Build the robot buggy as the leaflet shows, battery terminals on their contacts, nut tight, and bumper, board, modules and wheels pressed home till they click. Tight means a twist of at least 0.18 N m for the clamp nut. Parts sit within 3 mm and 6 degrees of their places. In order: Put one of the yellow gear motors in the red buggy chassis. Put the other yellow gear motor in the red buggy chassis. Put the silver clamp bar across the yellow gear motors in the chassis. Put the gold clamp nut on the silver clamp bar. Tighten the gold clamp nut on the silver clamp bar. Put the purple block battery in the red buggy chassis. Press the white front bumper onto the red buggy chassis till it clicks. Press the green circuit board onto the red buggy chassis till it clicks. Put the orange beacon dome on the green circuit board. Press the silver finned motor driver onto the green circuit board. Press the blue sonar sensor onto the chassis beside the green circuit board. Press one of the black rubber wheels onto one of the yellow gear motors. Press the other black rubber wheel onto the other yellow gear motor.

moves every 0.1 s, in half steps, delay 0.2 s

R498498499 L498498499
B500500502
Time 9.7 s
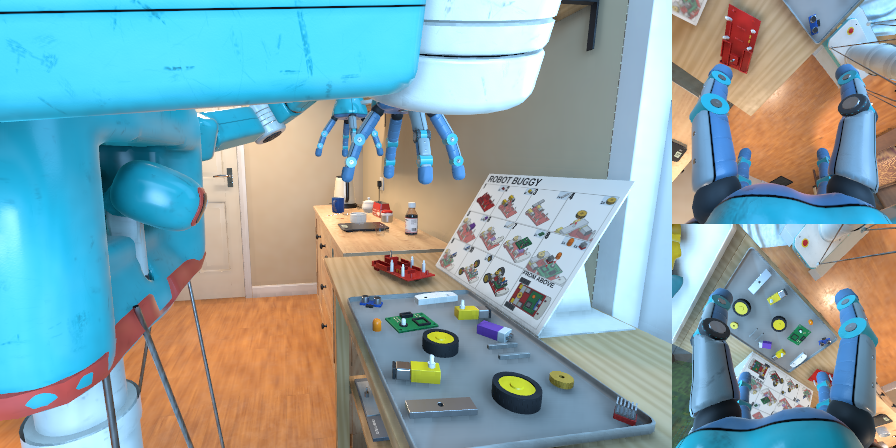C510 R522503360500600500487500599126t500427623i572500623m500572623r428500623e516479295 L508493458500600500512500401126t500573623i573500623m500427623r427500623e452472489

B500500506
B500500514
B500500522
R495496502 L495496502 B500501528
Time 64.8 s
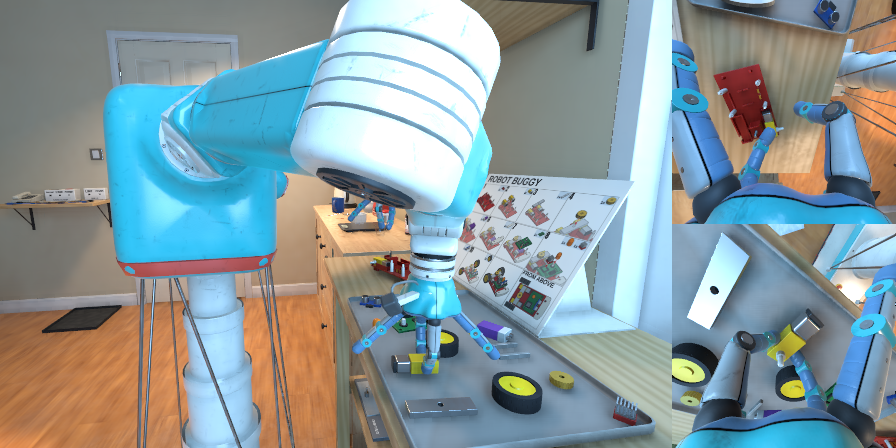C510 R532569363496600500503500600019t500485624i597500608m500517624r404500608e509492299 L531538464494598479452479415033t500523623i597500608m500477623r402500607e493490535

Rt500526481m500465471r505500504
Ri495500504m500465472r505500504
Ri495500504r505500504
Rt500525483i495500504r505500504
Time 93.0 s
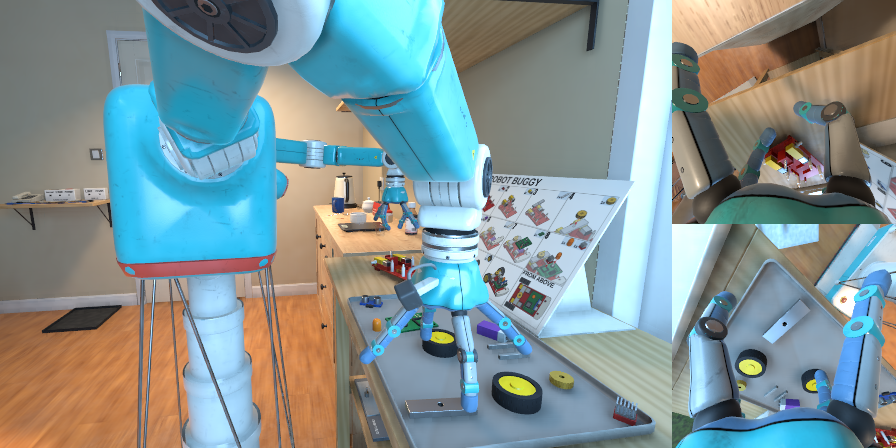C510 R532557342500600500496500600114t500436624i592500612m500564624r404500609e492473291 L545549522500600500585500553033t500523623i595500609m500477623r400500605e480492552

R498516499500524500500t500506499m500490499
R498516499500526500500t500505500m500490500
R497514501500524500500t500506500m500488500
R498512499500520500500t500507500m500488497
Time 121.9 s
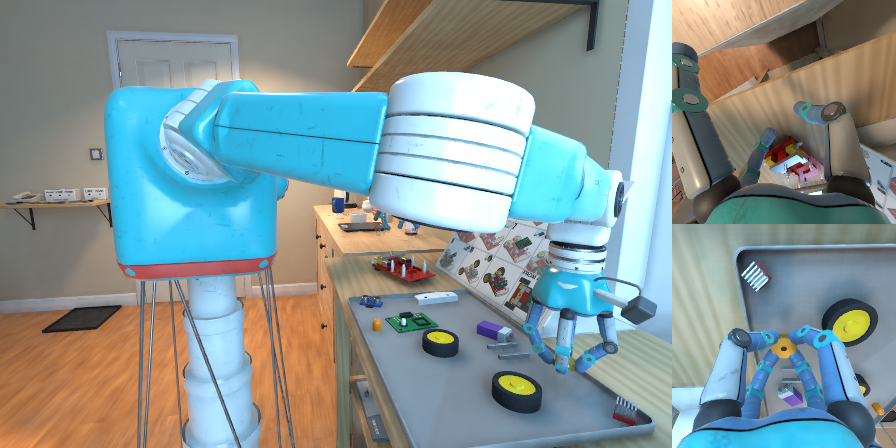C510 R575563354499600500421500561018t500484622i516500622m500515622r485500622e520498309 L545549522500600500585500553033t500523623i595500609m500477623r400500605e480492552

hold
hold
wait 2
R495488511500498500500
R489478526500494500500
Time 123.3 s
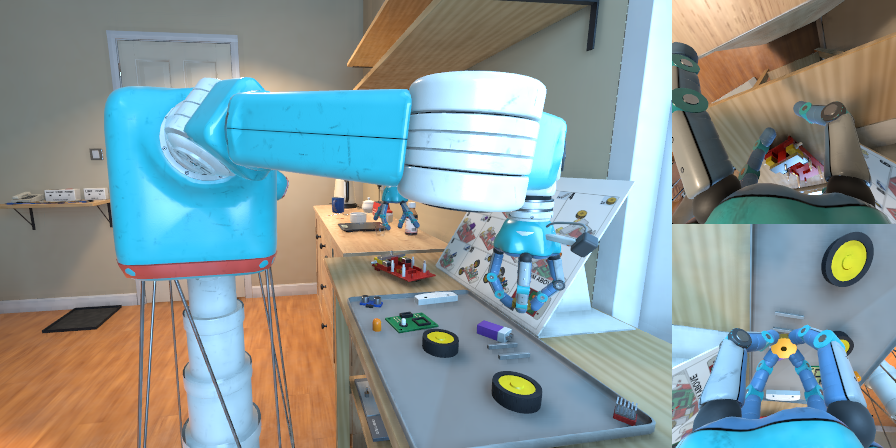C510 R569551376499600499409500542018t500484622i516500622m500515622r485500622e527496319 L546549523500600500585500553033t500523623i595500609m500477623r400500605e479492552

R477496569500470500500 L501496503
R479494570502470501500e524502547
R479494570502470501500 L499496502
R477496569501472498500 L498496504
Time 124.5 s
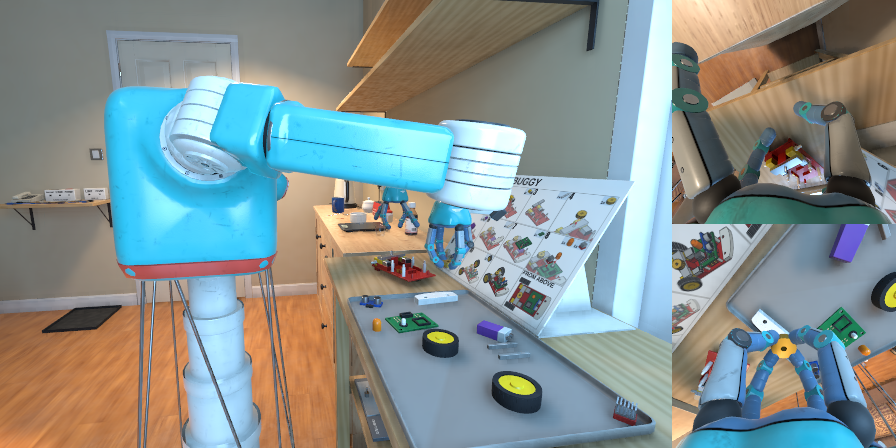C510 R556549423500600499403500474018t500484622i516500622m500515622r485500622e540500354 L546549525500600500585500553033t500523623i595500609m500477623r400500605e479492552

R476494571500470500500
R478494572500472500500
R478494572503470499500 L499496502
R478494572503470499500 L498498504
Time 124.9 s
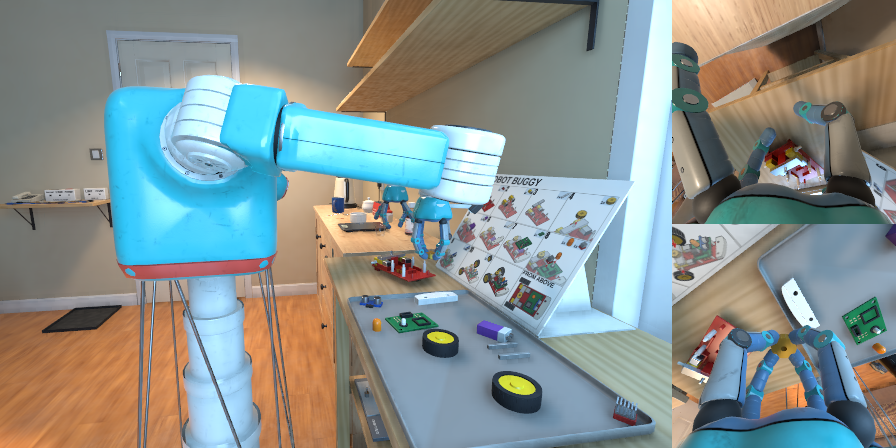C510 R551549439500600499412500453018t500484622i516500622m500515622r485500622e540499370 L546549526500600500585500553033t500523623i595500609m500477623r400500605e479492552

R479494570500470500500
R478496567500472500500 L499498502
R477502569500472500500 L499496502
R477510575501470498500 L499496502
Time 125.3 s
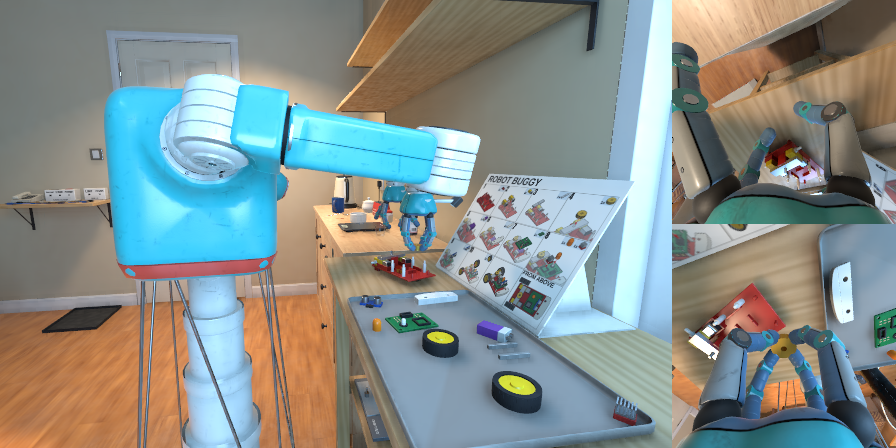C510 R547548455500600499424500434018t500484622i516500622m500515622r485500622e538498385 L546549526500600500585500553033t500523623i595500609m500477623r400500605e479492552

R473516578501470498500 L498496504
R471520577500472500500
R473516569502476501500 L499498502
R476512557503480499500 L499498502
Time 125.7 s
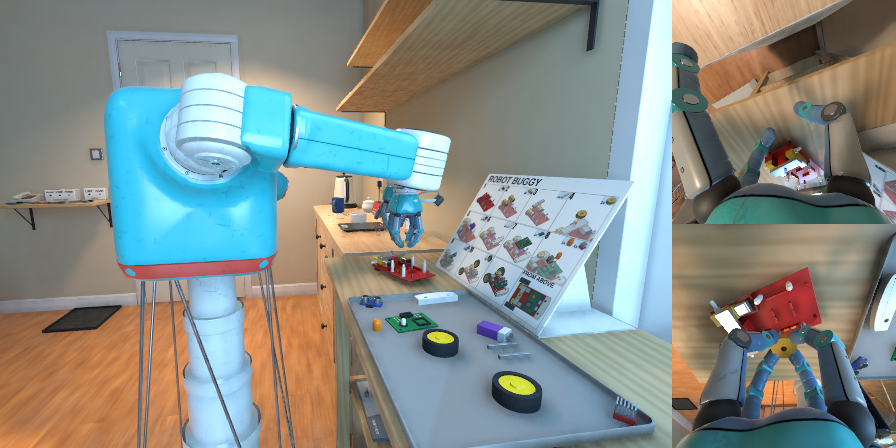C510 R542552472500600499441499419018t500484622i516500622m500515622r485500622e530498403 L547549527500600500585500553033t500523623i595500609m500477623r400500605e479492552

R483508539501486498500
R489504523501490498500
R495500511
R498498504
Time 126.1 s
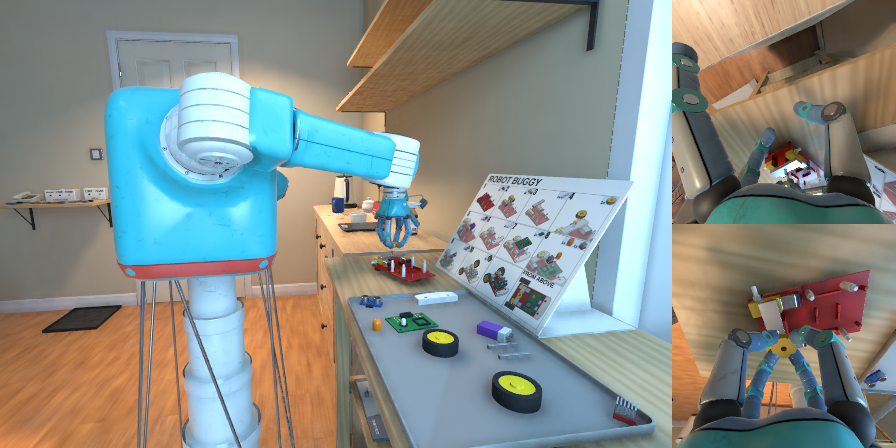C510 R538555483500600499453500412018t500484622i516500622m500515622r485500622e523498413 L547549527500600500585500553033t500523623i595500609m500477623r400500605e479492552

hold
hold
hold
hold
hold
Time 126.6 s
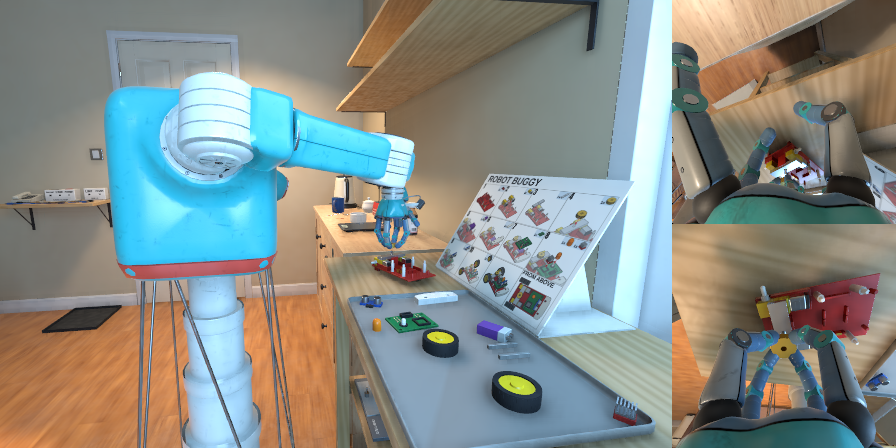C510 R538555484501600500454500411018t500484622i516500622m500515622r485500622e523498413 L547549527500600500585500553033t500523623i595500609m500477623r400500605e479492552

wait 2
R498498499
R498500499
R498500499
R497502501
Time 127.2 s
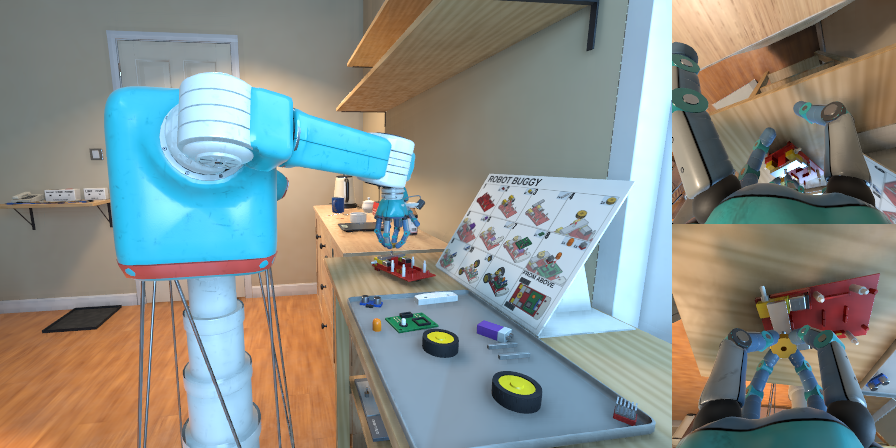C510 R538555484501600500454500411018t500484622i516500622m500515622r485500622e523498413 L547549527500600500585500553033t500523623i595500609m500477623r400500605e479492552

R497504501
R500504500
R500504500
R498504499
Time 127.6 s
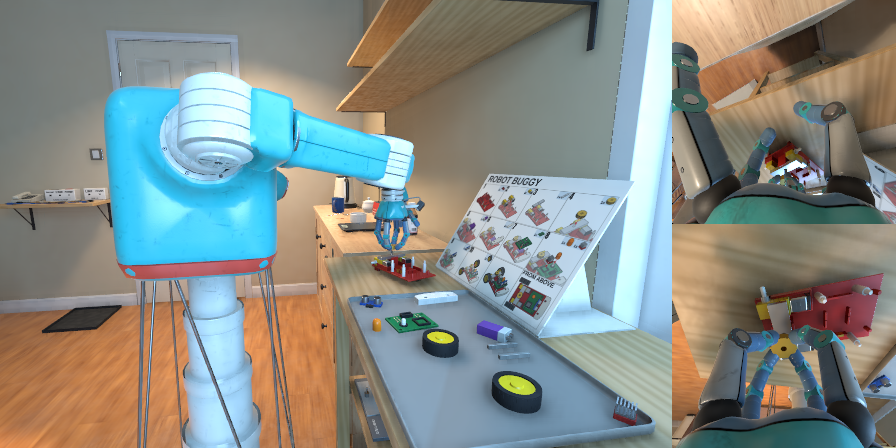C510 R538556484501600500454500411018t500484622i516500622m500515622r485500622e522499413 L547549527500600500585500553033t500523623i595500609m500477623r400500605e479492552

R498502499
R498500499
R498502499
hold
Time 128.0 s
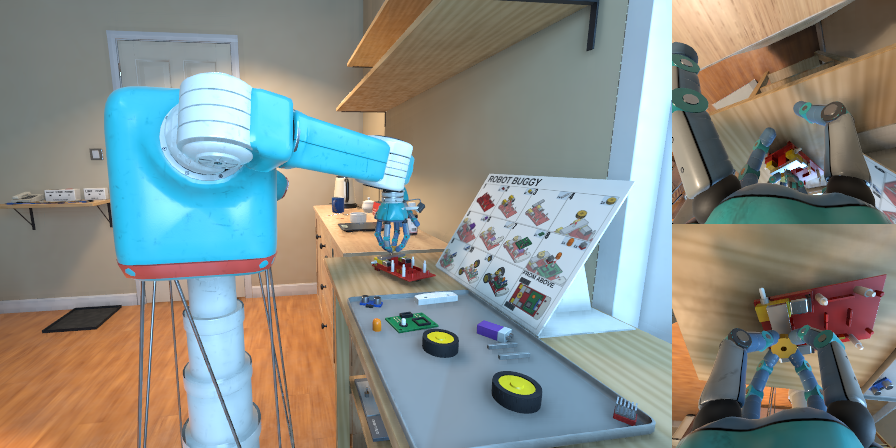C510 R538558484501600500454500411018t500484622i516500622m500515622r485500622e522500413 L547549527500600500585500553033t500523623i595500609m500477623r400500605e479492552

hold
hold
hold
hold
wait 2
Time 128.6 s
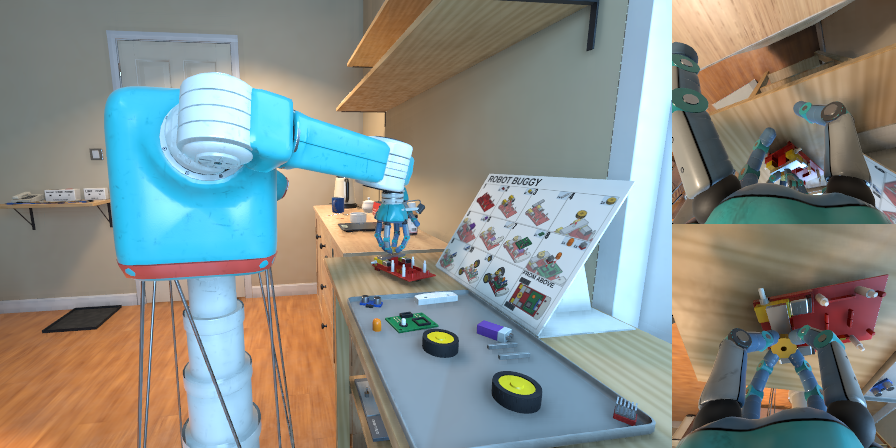C510 R538558484501600500454500411018t500484622i516500622m500515622r485500622e522500413 L547549527500600500585500553033t500523623i595500609m500477623r400500605e479492552

hold
R498498499
R498500499
hold
R498500499
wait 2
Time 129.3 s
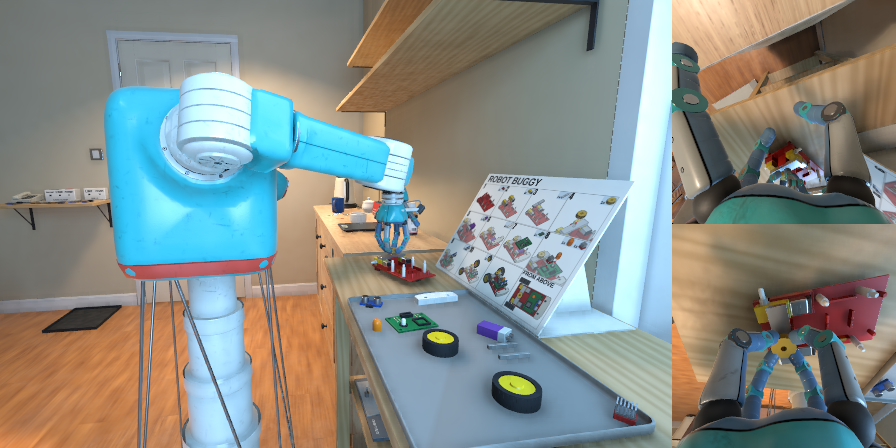C510 R538559484501600500454500411018t500484622i516500622m500515622r485500622e522500413 L547549527500600500585500553033t500523623i595500609m500477623r400500605e479492552

hold
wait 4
R500498500
R499500502
R497500501
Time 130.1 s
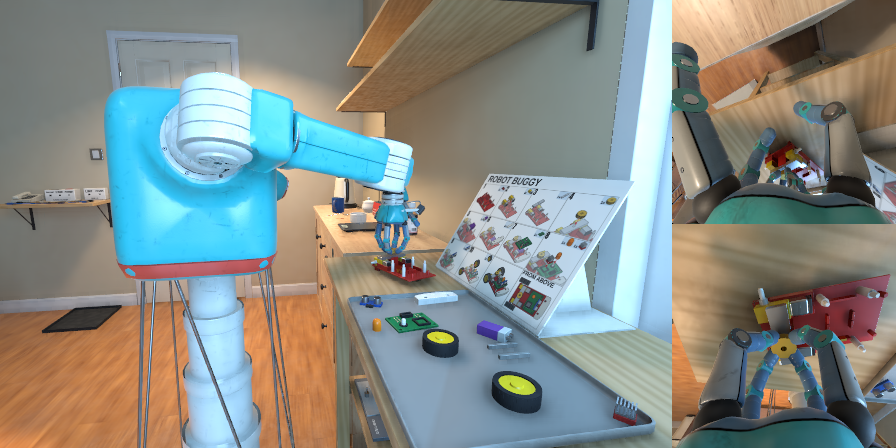C510 R538559484501600500454500411018t500484622i516500622m500515622r485500622e522500413 L547549527500600500585500553033t500523623i595500609m500477623r400500605e479492552

hold
hold
hold
hold
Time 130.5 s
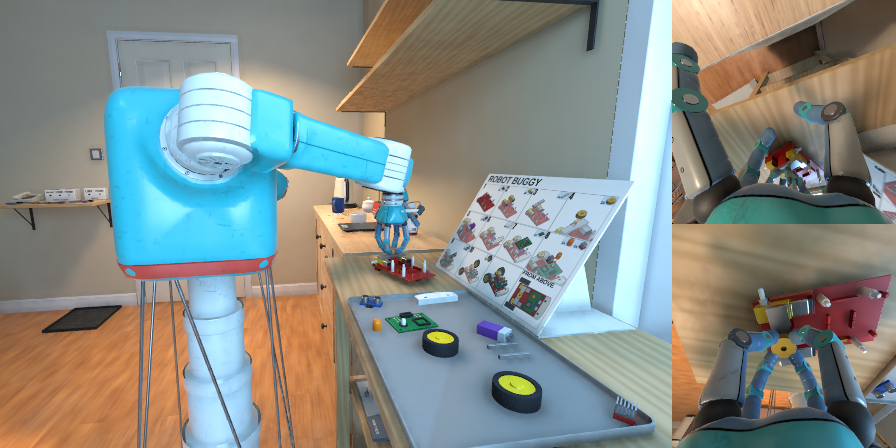C510 R538559485501600500454500411018t500484622i516500622m500515622r485500622e522500414 L547549527500600500585500553033t500523623i595500609m500477623r400500605e479492552

hold
hold
hold
hold
R498500499
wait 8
R498502499500510500500
R498502499500522500500
R498502499500536500500
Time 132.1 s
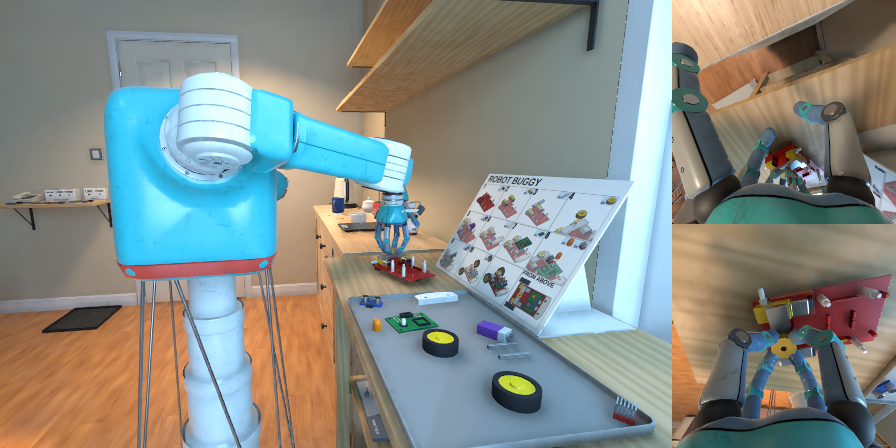C510 R538559485501600500453500412018t500484622i516500622m500515622r485500622e522501414 L547549527500600500585500553033t500523623i595500609m500477623r400500605e479492552

R498502499500546500500e496498503
R498502499500554500500
R498502499500560500500
R498502499500562500500
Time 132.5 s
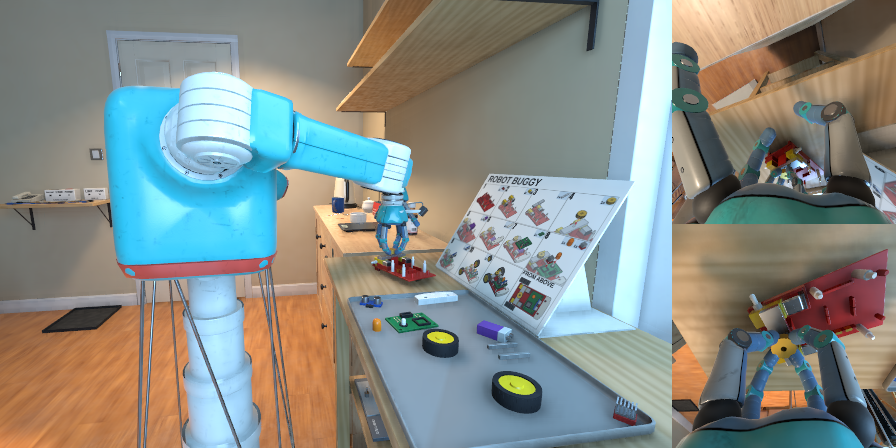C510 R538559485501600500430500429018t500484622i516500622m500515622r485500622e521500414 L547549527500600500585500553033t500523623i595500609m500477623r400500605e479491552

R498502499499562502500
R498502499499562502500
R498502499500564500500
R498502499500564500500
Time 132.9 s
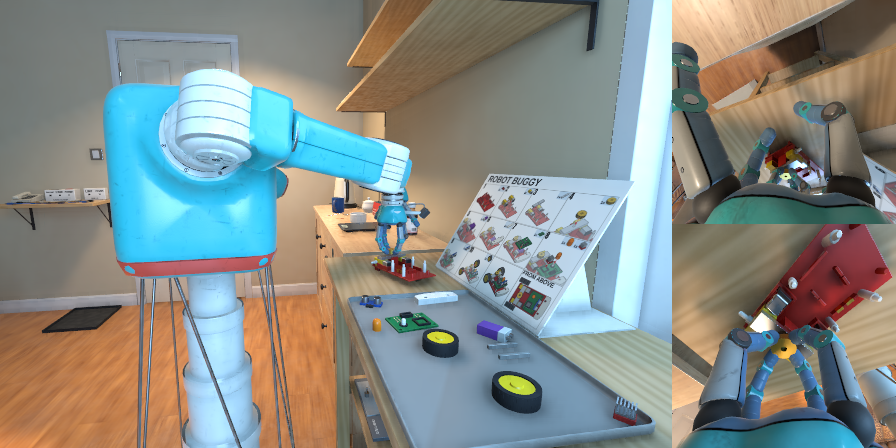C510 R538559485500600500405500468018t500484622i516500622m500515622r485500622e520501415 L547549527500600500585500553033t500523623i595500609m500477623r400500605e479491552

R498502499500562500500
R498502499500562500500e503500499
R499500497500562500500
R499500497500562500500
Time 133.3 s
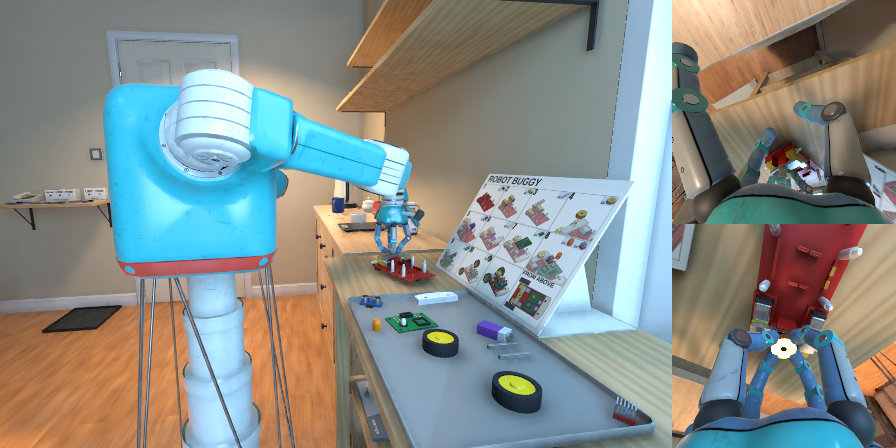C510 R538559485500600500401500515018t500484622i516500622m500515622r485500622e521501414 L547549527500600500585500553033t500523623i595500609m500477623r400500605e479491552

R499502497500562500500
R499500497500554500500
R499500497500544500500
R499502497500534500500
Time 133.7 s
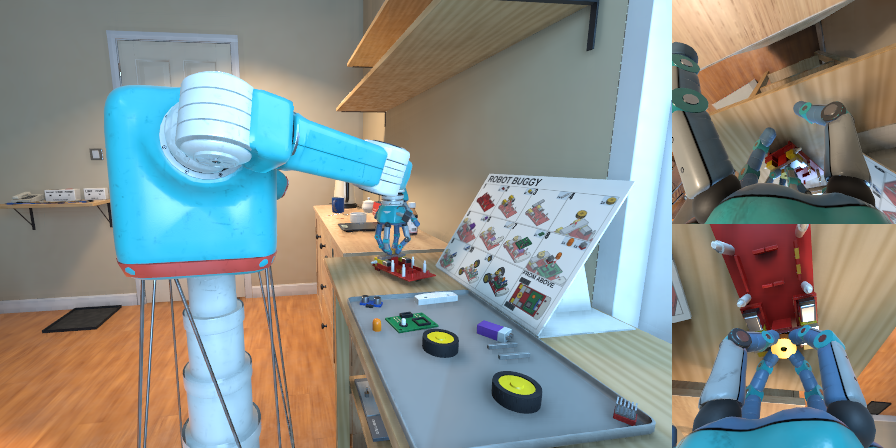C510 R538559484500600500418500557018t500484622i516500622m500515622r485500622e521502414 L547549527500600500585500553033t500523623i595500609m500477623r400500605e479491552

R499500497500522500500
R499500497500512500500
hold
hold
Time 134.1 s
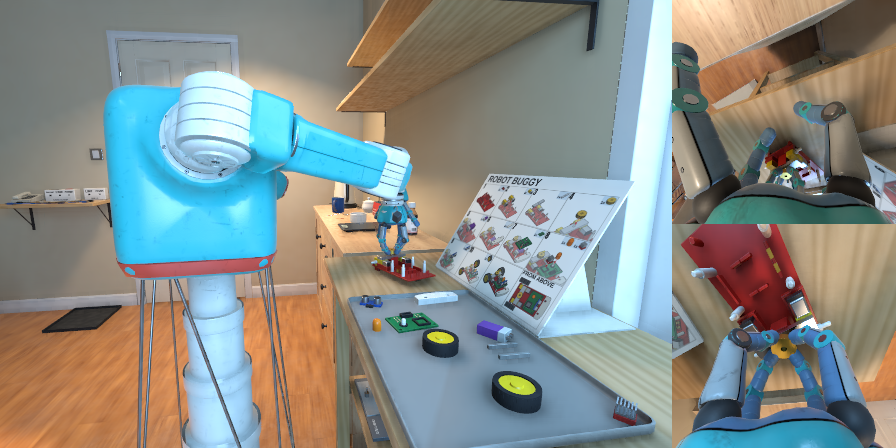C510 R538559484500600500432500573018t500484622i516500622m500515622r485500622e521503414 L547549527500600500585500553033t500523623i595500609m500477623r400500605e479491552

hold
hold
R498500499499510502500
R496500498499524502500
R496500498500538500500
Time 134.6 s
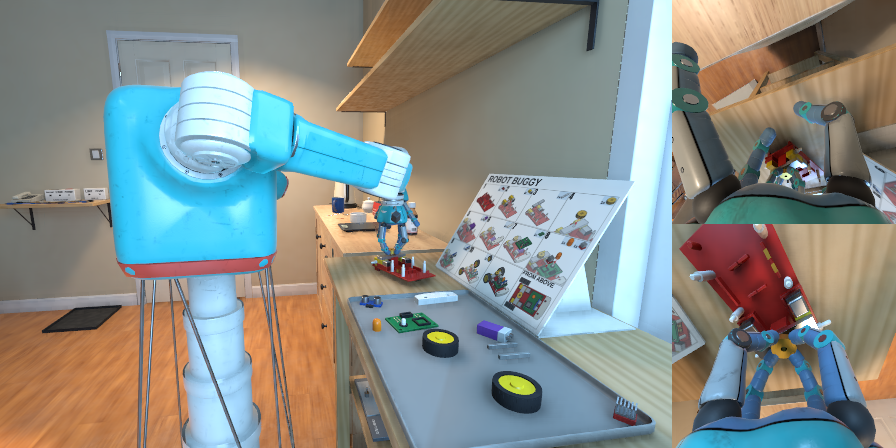C510 R538559484499600500435500576018t500484622i516500622m500515622r485500622e521503414 L547549527500600500585500553033t500523623i595500609m500477623r400500605e479491552

R498500499500550500500
R498500499500560500500
R498500499500564500500
R498500499500566500500
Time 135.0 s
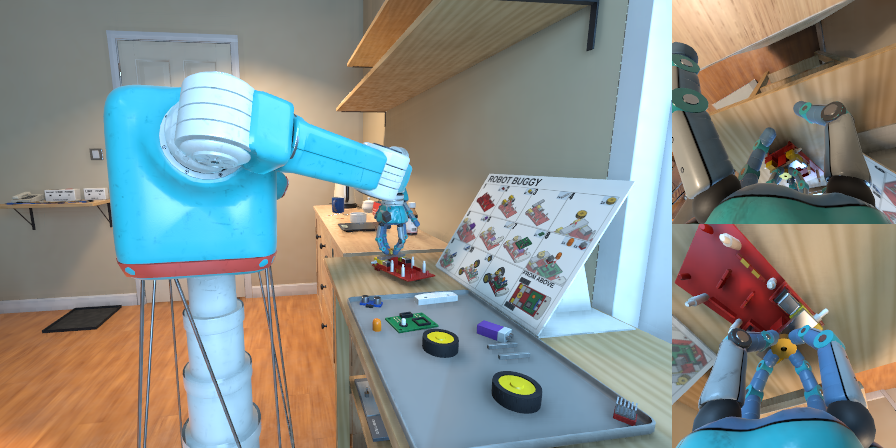C510 R538559484499600500466500594018t500484622i516500622m500515622r485500622e520504414 L547549527500600500585500553033t500523623i595500609m500477623r400500605e479491552

R498500499500568500500e500500500
R498500499500568500500i466500475m501466472r534500473
R498500499500568500500
R498502499500568500500e500502500
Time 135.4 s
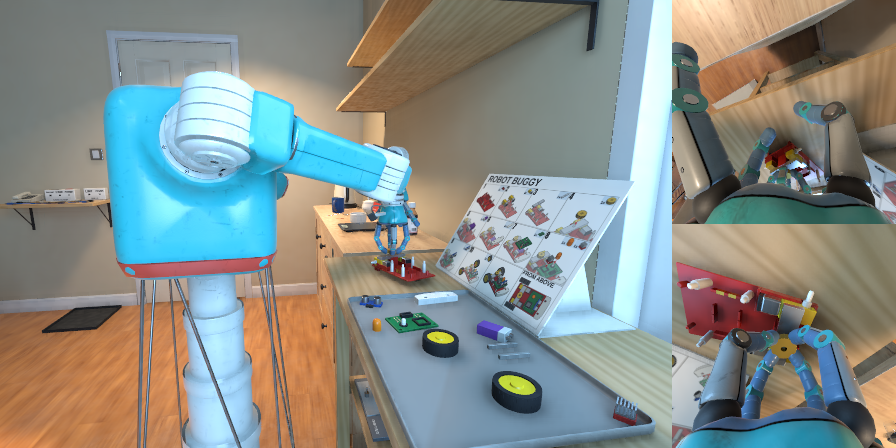C510 R538559484500600500515500599018t500484622i516500622m500515622r485500622e520504414 L547549527500600500585500553033t500523623i595500609m500477623r400500605e479491552

R498502499500566500500
R498500499500558500500
R498502499500548500500
R498502499500536500500
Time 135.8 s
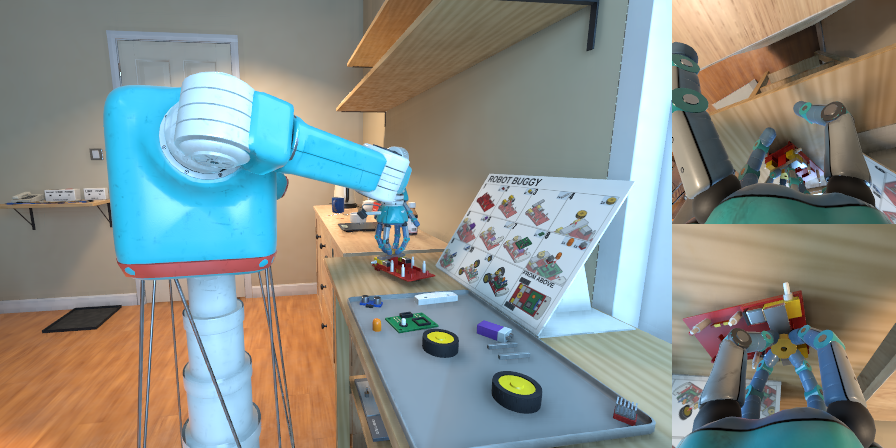C510 R538559484500600500559500581018t500484622i516500622m500515622r485500622e520504414 L547549527500600500585500553033t500523623i595500609m500477623r400500605e479492552

R496500498500524500500
R496500498500512500500
hold
hold
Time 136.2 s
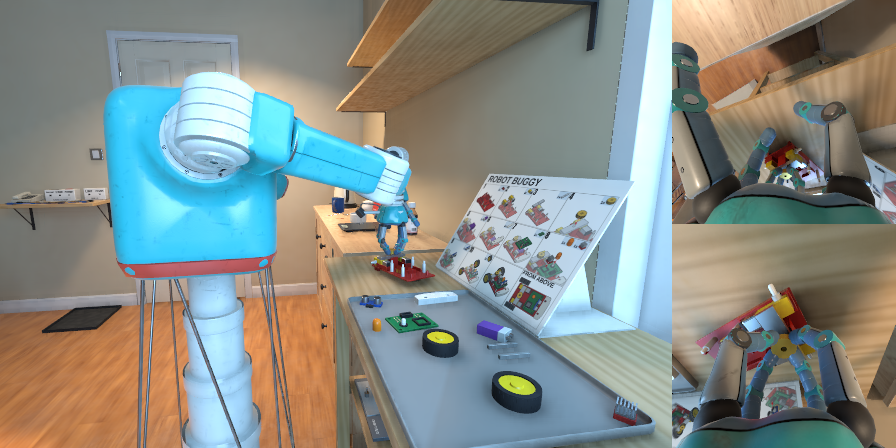C510 R538559484500600500574500568018t500484622i516500622m500515622r485500622e520505414 L547549527500600500585500553033t500523623i595500609m500477623r400500605e479492552

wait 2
R498502499500512500500e502494501
R498502499500524500500
R498500499500538500500m501466473r534500474e503494499
R498502499502550501500
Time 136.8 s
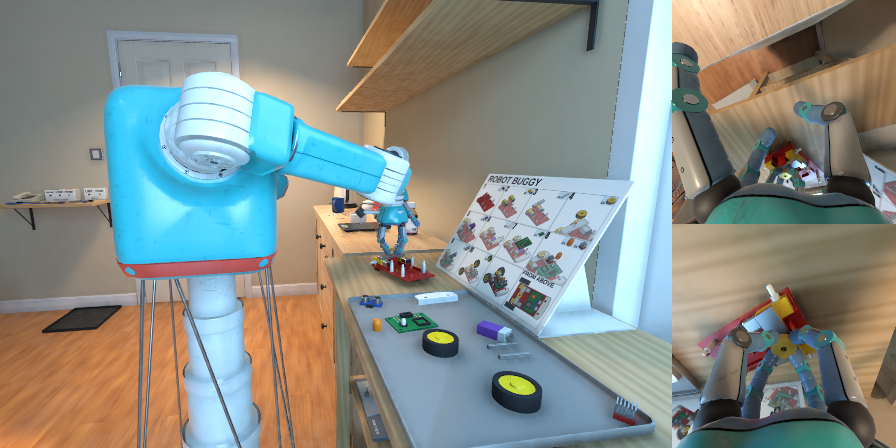C510 R538559484500600500578500563018t500484622i516500622m500515622r485500622e520504414 L547549527500600500585500553033t500523623i595500609m500477623r400500605e479491552

R498502499502558501500
R498502499500564500500
R498502499500568500500
R497500501500568500500
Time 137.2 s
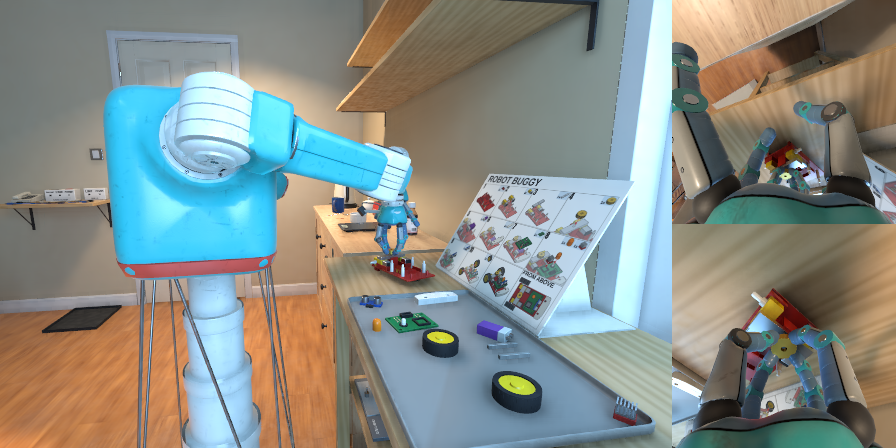C510 R538559484500600501596500529018t500484622i516500622m500515622r485500622e520504414 L547549527500600500585500553033t500523623i595500609m500477623r400500605e479491552

R497500501500568500500
R497500501500568500500e499500502
R497500501500568500500e504490500
R500500500500566500500
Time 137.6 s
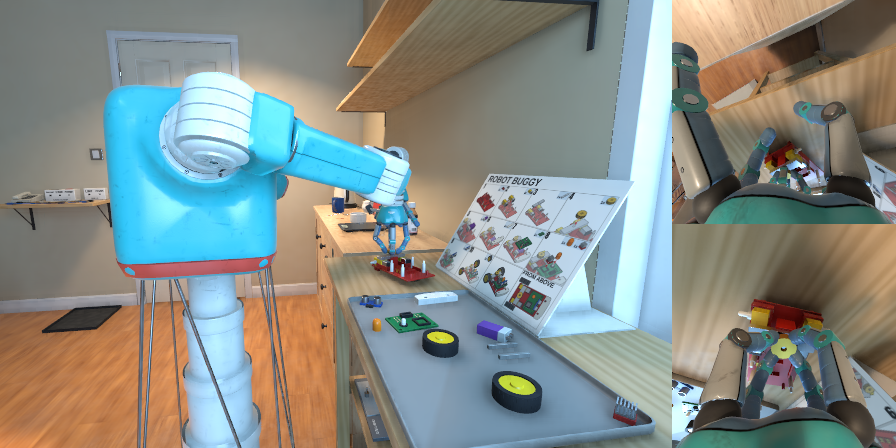C510 R538560484500600500598500478018t500484622i516500622m500515622r485500622e520505414 L547549527500600500585500553033t500523623i595500609m500477623r400500605e479492552

R500500500502558501500
R498500499502548501500
R498500499500536500500
R500500500500524500500
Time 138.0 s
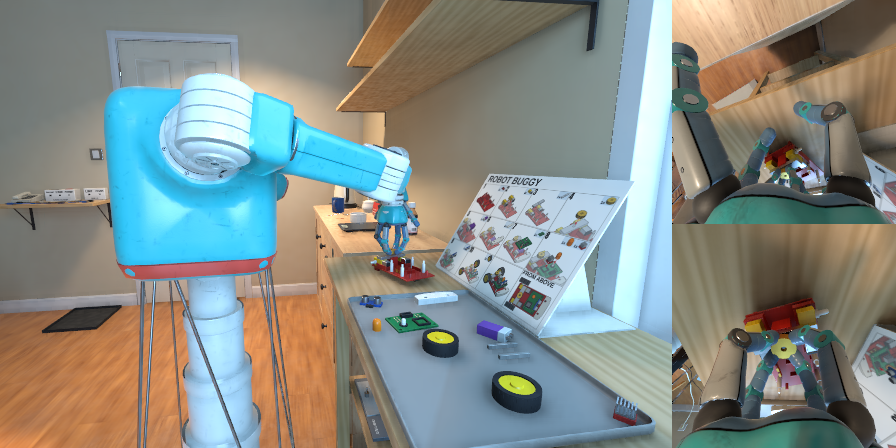C510 R538560485500600501578500437018t500484622i516500622m500515622r485500622e521505414 L547549527500600500585500553033t500523623i595500609m500477623r400500605e479492552

R500500500500512500500
hold
hold
hold
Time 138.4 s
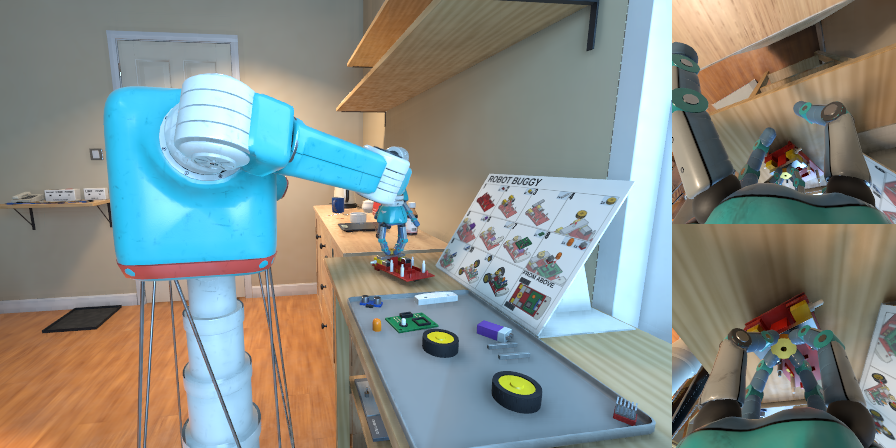C510 R538560485500600500568500426018t500484622i516500622m500515622r485500622e520505414 L547549527500600500585500553033t500523623i595500609m500477623r400500605e479492552

hold
R498500499500508500500
R498500499500518500500
R498500499500526500500
R498500499500534500500
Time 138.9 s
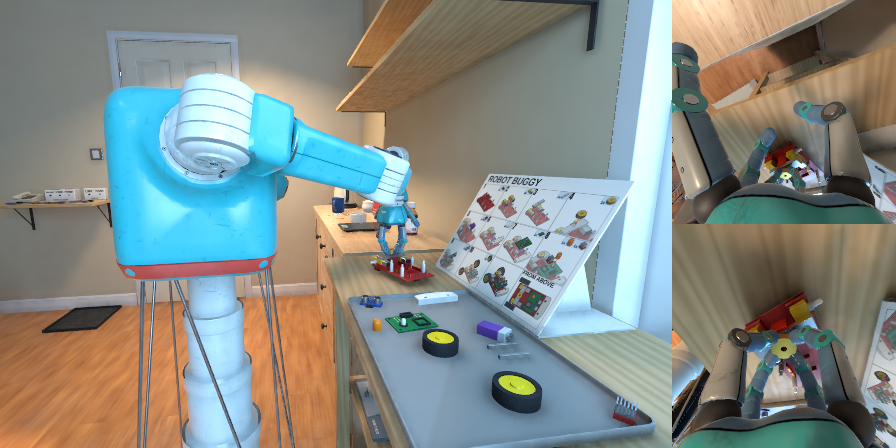C510 R538560485500600500563500422018t500484622i516500622m500515622r485500622e520505414 L547549527500600500585500553033t500523623i595500609m500477623r400500605e479492552

R498500499500540500500
R498500499500544500500e500498500
R498500499500542500500
R498500499500534500500
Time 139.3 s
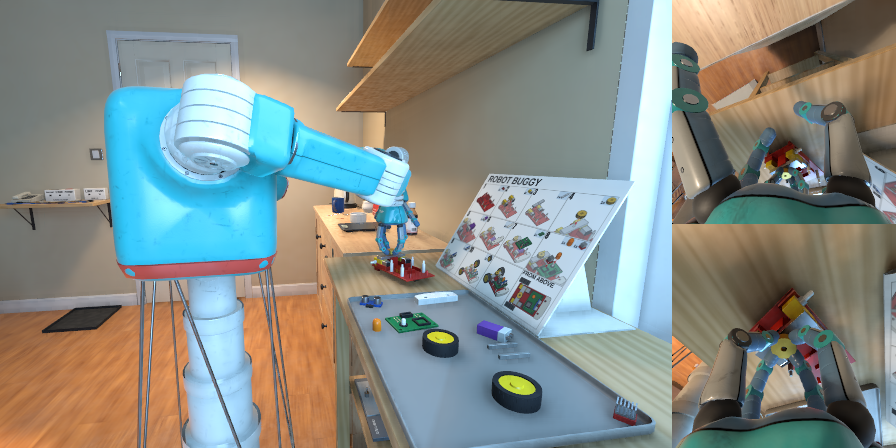C510 R538560485500600500538500408018t500484622i516500622m500515622r485500622e520505414 L547549527500600500585500553033t500523623i595500609m500477623r400500605e479492552

R498500499500524500500
R498500499500516500500
R498500499500508500500e503496499
Rm501466473
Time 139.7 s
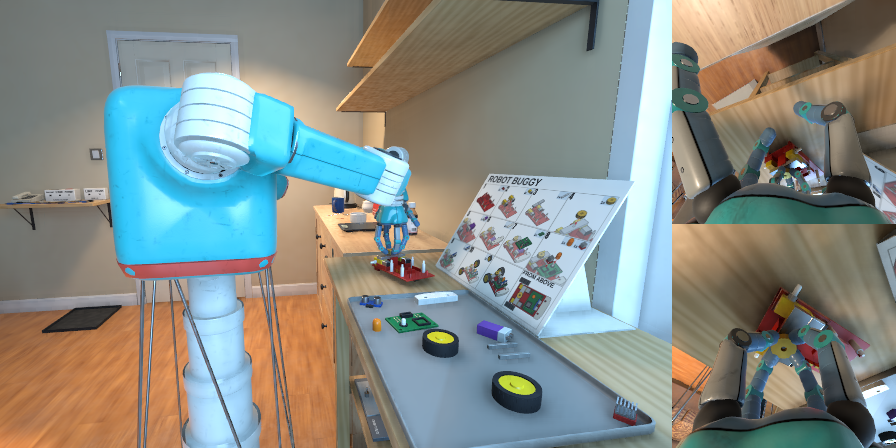C510 R538560485500600500519500402018t500484622i516500622m500515622r485500622e520505414 L547549527500600500585500553033t500523623i595500609m500477623r400500605e479492552

Rm501466473
Rm501466473
Rm501466473
R498498499m501466473
R500496500m501466473
Rm501466473
R498496499m501466473
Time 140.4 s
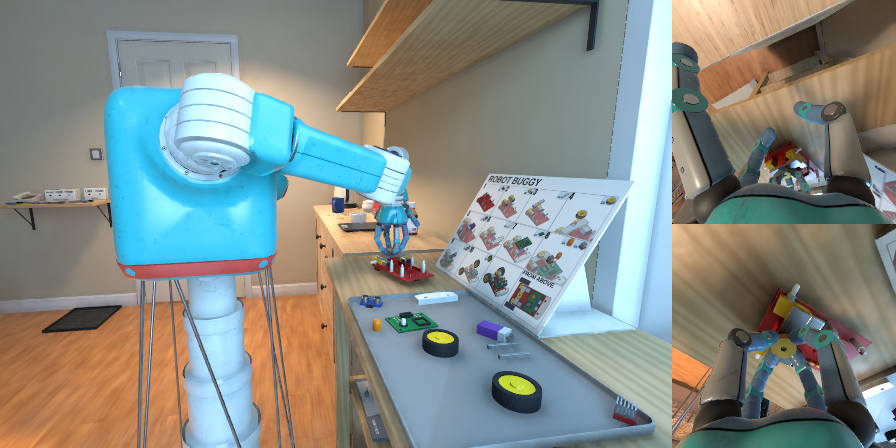C510 R538559485500600500518500402018t500484622i516500622m500515622r485500622e520504414 L547549527500600500585500553033t500523623i595500609m500477623r400500605e479492552

Rm501466473
Rm501466473
Rt500519489i473500483m501473482r528500482
Rt500507497i490500496m500490495r510500495
Rt500499500i501500500m500501500r499500500
Rt500498500i502500500m500502500r498500500
Rt500497500i503500500m500503500r497500500
Rt500497500i503500500m500503500r497500500
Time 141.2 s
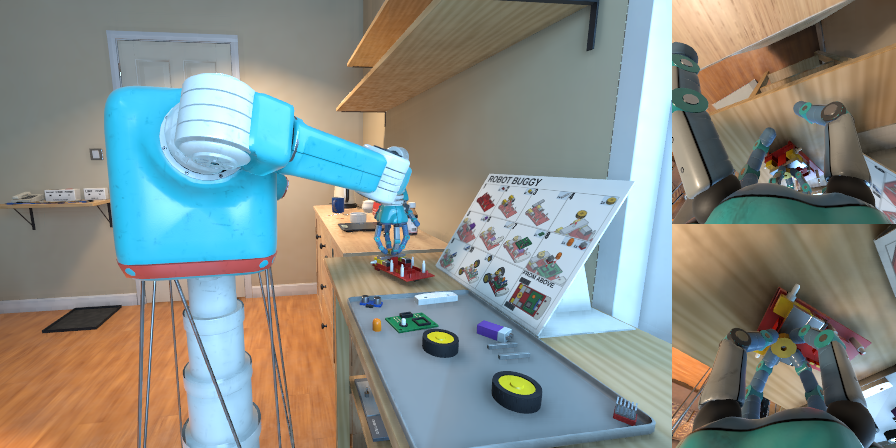C510 R538559485500600500518500402023t500481622i519500623m500517623r482500623e520504414 L547549527500600500585500553033t500523623i595500609m500477623r400500605e479492552

Rt500490500i510500500m500510500r489500500
R498496499t500492500i508500500r491500500
Ri507500500
hold
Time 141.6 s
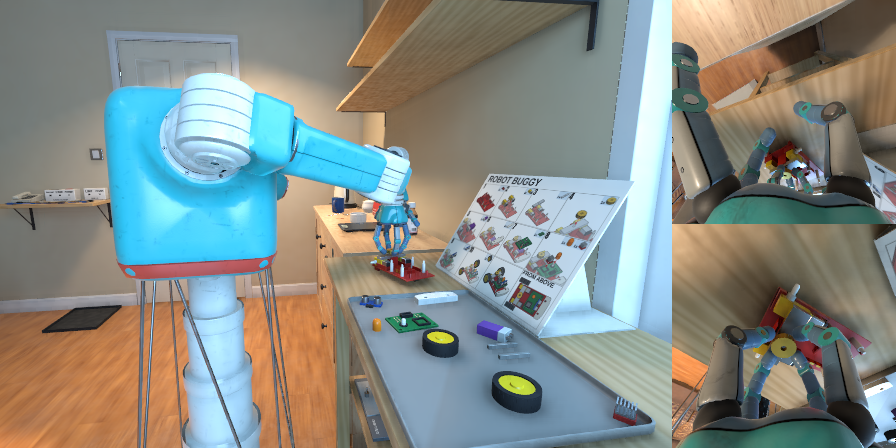C510 R538559485500600500518500402037t500474623i525500623m500524622r475500623e520504414 L547549527500600500585500553033t500523623i595500609m500477623r400500605e479492552

Rr498500500
hold
R498496499
hold
Rt500500501m500501501
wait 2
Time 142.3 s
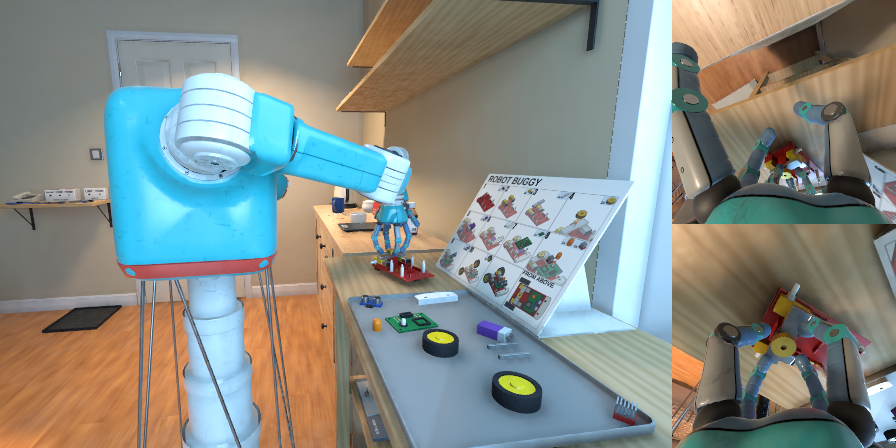C510 R538559485500600500518500402044t500472623i528500623m500529623r471500623e520504414 L547549527500600500585500553033t500523623i595500609m500477623r400500605e479492552

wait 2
R498498499500484500500
R498498499500464500500
R498498499500446500500
R498496499500430500500
R498496499500414500500
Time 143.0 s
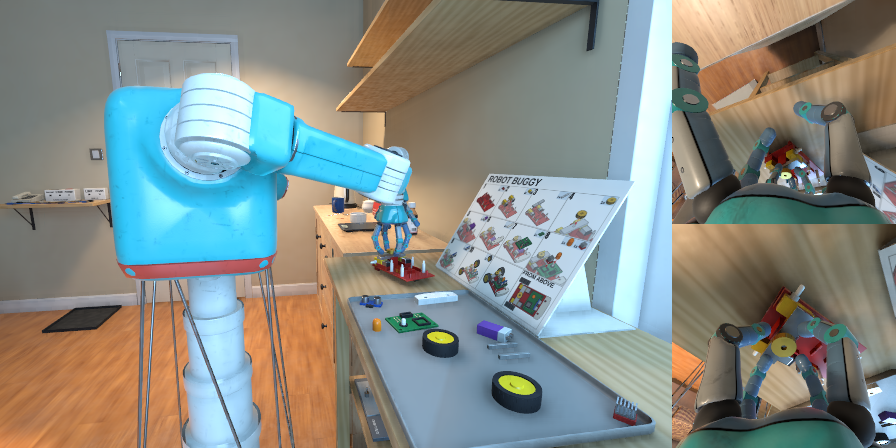C510 R538559484500600500536500407044t500472623i528500623m500529623r471500623e520504414 L547549527500600500585500553033t500523623i595500609m500477623r400500605e479492552

R500498500500406500500
R500498500500404500500
R497498501500402500500e504490497
R498498499502400501500
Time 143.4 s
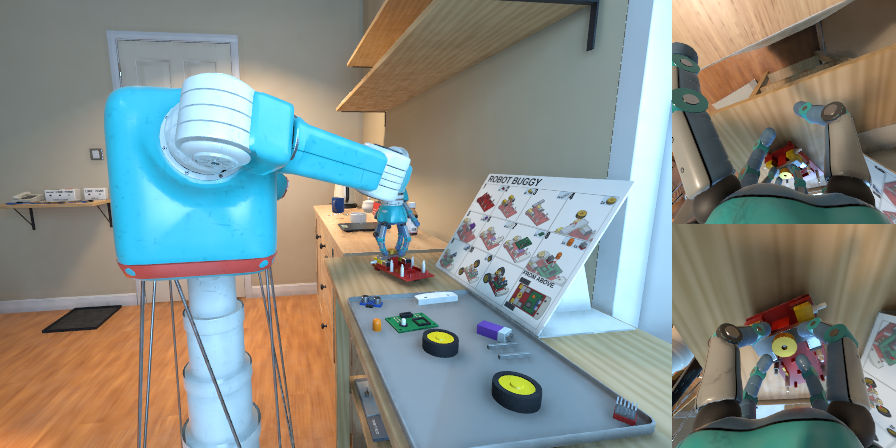C510 R538559484500600500586500448044t500472623i528500623m500529623r471500623e521503414 L547549527500600500585500553033t500523623i595500609m500477623r400500605e479492552

R498496499500402500500
R498496499500402500500
R498498499500402500500
R500498500500402500500
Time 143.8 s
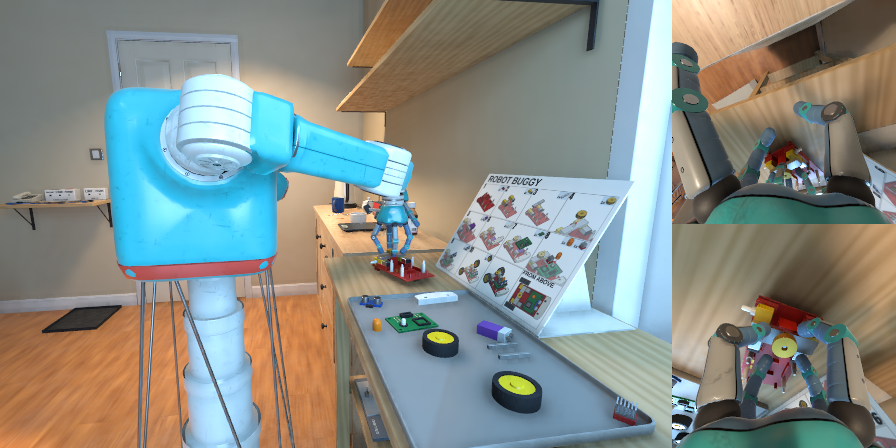C510 R538559484500600500598500521044t500472623i528500623m500529623r471500623e521502414 L547549527500600500585500553033t500523623i595500609m500477623r400500605e479492552

R498496499500402500500e500490500
R498496499500400500500
R498496499500402500500
R496498498500402500500
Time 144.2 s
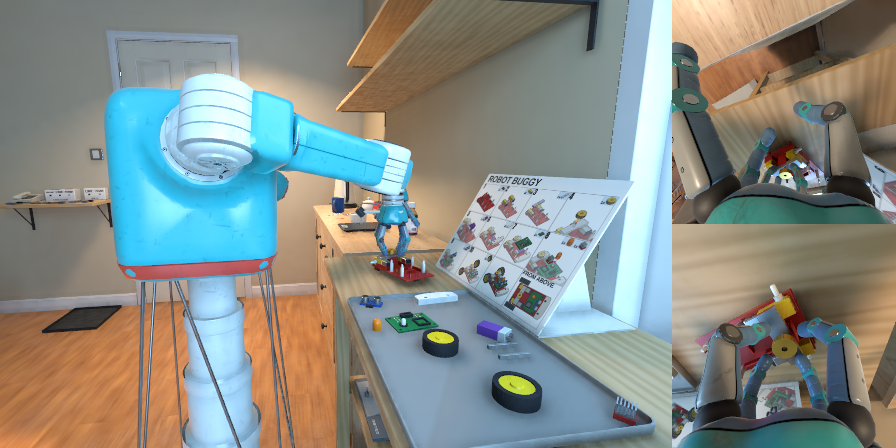C510 R538559484500600500558500582044t500472623i528500623m500529623r471500623e521500414 L547549527500600500585500553033t500523623i595500609m500477623r400500605e479491552

R497496501500402500500
R498496499500402500500
R496498498500402500500e502492501
R498498499500402500500
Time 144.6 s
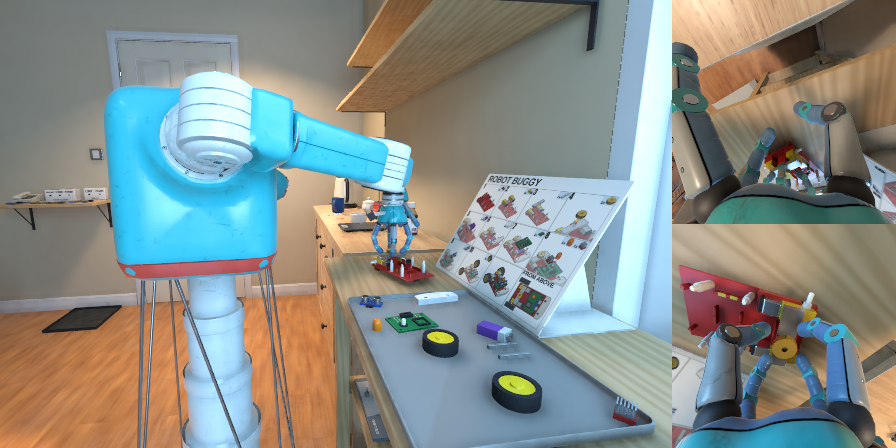C510 R538559484499600500486500599044t500472623i528500623m500529623r471500623e521500414 L547549527500600500585500553033t500523623i595500609m500477623r400500605e479492552

R500496500500402500500
R498498499500402500500
R498498499500400500500
R498498499500402500500
